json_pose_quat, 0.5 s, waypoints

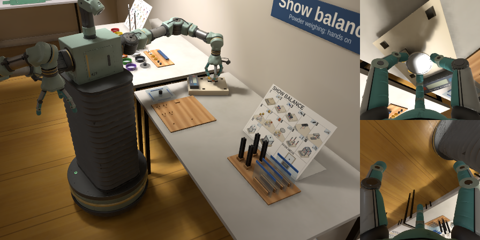R 339 -328 305, 0 0 -100, 0 100 0, 142, tips 0 -82 147, 71 41 147, -71 41 147. L 263 711 92, 1 0 -100, 79 -61 1, 52, tips 0 33 147, 31 -18 146, -30 -18 146. Base. Camera 1520 -662 1029, -62 54 -58, 64 77 2
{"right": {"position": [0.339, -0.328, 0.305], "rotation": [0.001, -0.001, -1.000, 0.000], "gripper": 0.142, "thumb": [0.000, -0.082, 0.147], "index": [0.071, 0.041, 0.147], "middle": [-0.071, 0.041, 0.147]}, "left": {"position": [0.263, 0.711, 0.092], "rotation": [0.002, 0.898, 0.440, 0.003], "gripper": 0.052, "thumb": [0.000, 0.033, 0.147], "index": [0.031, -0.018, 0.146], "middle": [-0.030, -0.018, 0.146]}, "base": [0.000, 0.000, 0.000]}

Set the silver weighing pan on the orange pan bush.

{"left": {"position": [0.263, 0.711, 0.086], "rotation": [-0.002, 0.898, 0.440, 0.004], "gripper": 0.054, "thumb": [0.000, 0.035, 0.147], "index": [0.032, -0.019, 0.146], "middle": [-0.030, -0.019, 0.146]}}
